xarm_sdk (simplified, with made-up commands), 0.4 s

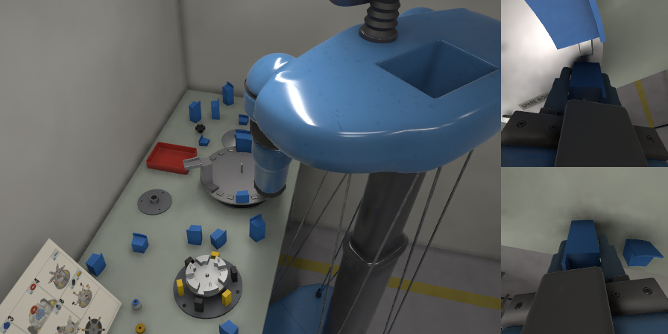R 561 -262 55, 0 0 -100, 92 -39 0, 39. L 447 -67 99, 0 1 -100, 6 -100 -1, 39. Base. Camera -512 697 1159, 60 -42 -68, -56 -83 2
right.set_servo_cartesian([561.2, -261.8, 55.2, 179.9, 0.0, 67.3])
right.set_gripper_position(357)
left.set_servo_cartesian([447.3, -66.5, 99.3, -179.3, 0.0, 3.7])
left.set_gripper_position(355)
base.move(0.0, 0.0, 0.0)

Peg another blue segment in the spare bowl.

right.set_servo_cartesian([563.8, -257.5, 104.3, 179.3, -0.2, 67.3])
right.set_gripper_position(270)
left.set_servo_cartesian([447.5, -66.6, 99.0, -179.3, 0.0, 3.7])
left.set_gripper_position(508)
